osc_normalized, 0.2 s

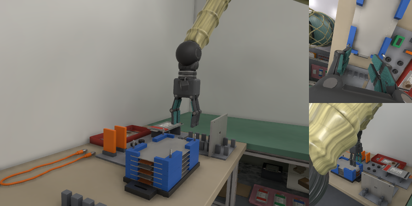R 685 -116 979, 0 0 -100, 96 -27 0, 59. Base. Camera 596 612 1130, 27 -96 -13, -96 -27 3

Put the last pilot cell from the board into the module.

[0.120, -0.269, 0.044, 0.004, -0.005, -0.012, -0.76, 0.000, 0.000, 0.000]
